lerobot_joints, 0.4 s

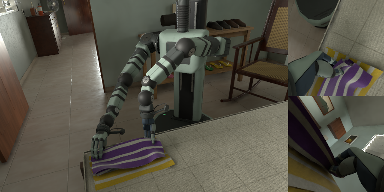R joints 55 13 115 32 -12 -14 -120, 766 -116 34, 70 31 -64, 59 24 77, 1, tips 12 27 105, 18 42 105, 3 40 106, -11 40 103. L joints 108 -19 23 60 34 -35 -147, 598 50 34, 65 41 -64, 55 33 77, 2, tips 13 -29 106, 18 -44 106, 3 -42 106, -12 -42 103. Torso joints 442. Camera 1214 375 636, -77 -44 -47, -47 88 -7
{"right_j1.pos": 55.2, "right_j2.pos": 13.3, "right_j3.pos": 114.5, "right_j4.pos": 32.3, "right_j5.pos": -12.4, "right_j6.pos": -14.2, "right_j7.pos": -120.0, "right_grip.pos": 2, "right_thumb_x.pos": 12.2, "right_thumb_y.pos": 26.9, "right_thumb_z.pos": 104.5, "right_index_x.pos": 17.8, "right_index_y.pos": 41.5, "right_index_z.pos": 105.3, "right_middle_x.pos": 2.6, "right_middle_y.pos": 39.9, "right_middle_z.pos": 106.3, "right_ring_x.pos": -10.8, "right_ring_y.pos": 40.2, "right_ring_z.pos": 102.8, "left_j1.pos": 107.9, "left_j2.pos": -19.3, "left_j3.pos": 23.4, "left_j4.pos": 59.9, "left_j5.pos": 34.5, "left_j6.pos": -34.7, "left_j7.pos": -147.4, "left_grip.pos": 2, "left_thumb_x.pos": 12.6, "left_thumb_y.pos": -28.8, "left_thumb_z.pos": 105.8, "left_index_x.pos": 17.9, "left_index_y.pos": -44.1, "left_index_z.pos": 106.1, "left_middle_x.pos": 2.7, "left_middle_y.pos": -41.7, "left_middle_z.pos": 106.3, "left_ring_x.pos": -11.6, "left_ring_y.pos": -41.6, "left_ring_z.pos": 103.2, "t1.pos": 441.8}

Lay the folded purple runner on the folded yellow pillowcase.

{"right_j1.pos": 54.4, "right_j2.pos": 16.2, "right_j3.pos": 114.1, "right_j4.pos": 37.5, "right_j5.pos": -12.6, "right_j6.pos": -11.9, "right_j7.pos": -119.7, "right_grip.pos": 37, "right_thumb_x.pos": 12.3, "right_thumb_y.pos": 17.8, "right_thumb_z.pos": 103.6, "right_index_x.pos": 17.0, "right_index_y.pos": 62.6, "right_index_z.pos": 104.2, "right_middle_x.pos": 3.8, "right_middle_y.pos": 62.0, "right_middle_z.pos": 104.4, "right_ring_x.pos": -10.3, "right_ring_y.pos": 57.8, "right_ring_z.pos": 102.7, "left_j1.pos": 109.3, "left_j2.pos": -19.4, "left_j3.pos": 24.4, "left_j4.pos": 61.8, "left_j5.pos": 34.8, "left_j6.pos": -34.2, "left_j7.pos": -146.6, "left_grip.pos": 36, "left_thumb_x.pos": 12.4, "left_thumb_y.pos": -17.7, "left_thumb_z.pos": 103.6, "left_index_x.pos": 17.4, "left_index_y.pos": -62.2, "left_index_z.pos": 103.8, "left_middle_x.pos": 3.7, "left_middle_y.pos": -60.6, "left_middle_z.pos": 104.5, "left_ring_x.pos": -9.8, "left_ring_y.pos": -60.7, "left_ring_z.pos": 102.0, "t1.pos": 441.7}
